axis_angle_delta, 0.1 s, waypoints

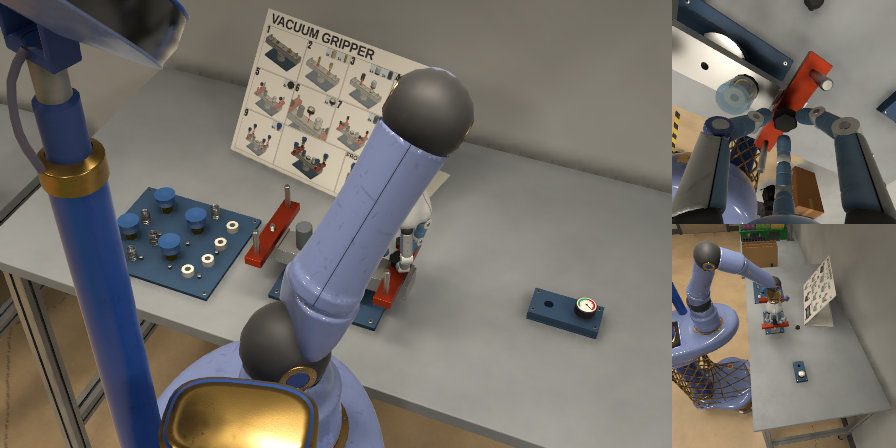R 411 -122 141, 0 0 -100, -26 -97 0, 32, tips 0 -24 147, 21 12 147, -21 12 146. Base. Camera -602 -137 1145, 73 9 -68, 13 -99 1

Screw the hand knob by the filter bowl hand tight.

position: 0.0 0.0 0.3; rotation: 0.01 0.02 1.00 3.8; gripper: 3.2; thumb: 0.0 0.1 0.0; index: -0.1 0.0 0.0; middle: 0.1 -0.1 0.0
base: 0.0 0.0 0.0
